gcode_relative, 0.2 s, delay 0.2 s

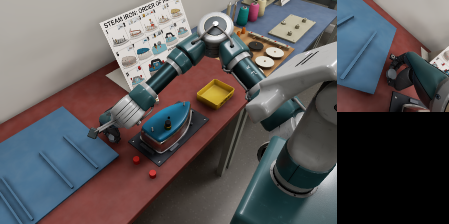R 567 -30 22, 0 0 -100, 97 -25 0, 25, tips 14 27 124, 23 66 125, 6 67 125, -10 43 56, -21 42 51. Base. Camera 113 308 707, 38 -57 -72, -83 -56 0

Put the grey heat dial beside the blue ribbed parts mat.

G91 G1 X-0.4 Y-0.6 Z-2.1 A0.0 B0.0 C0.0 S9.8
